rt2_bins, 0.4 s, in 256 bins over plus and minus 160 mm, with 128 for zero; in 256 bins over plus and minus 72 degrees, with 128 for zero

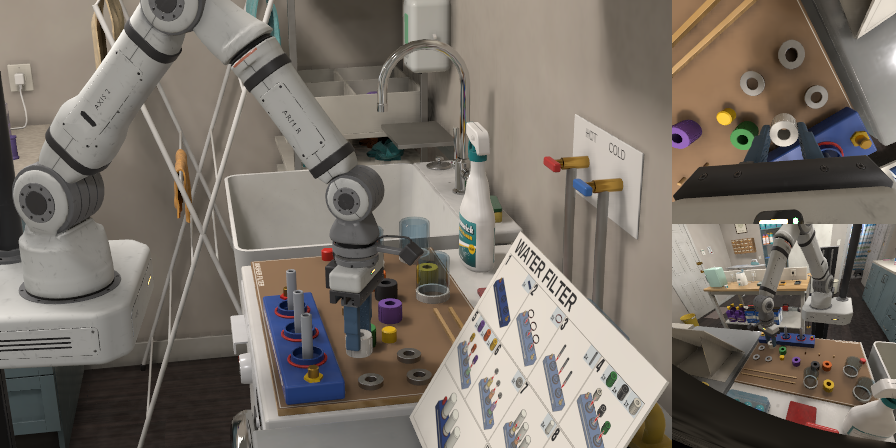R 527 -198 61, 0 0 -100, -39 -92 0, 38. Base. Camera 450 -1549 708, 3 94 -33, 100 -5 -3

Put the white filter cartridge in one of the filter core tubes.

0 95 174 186 128 128 128 254 128 128 128
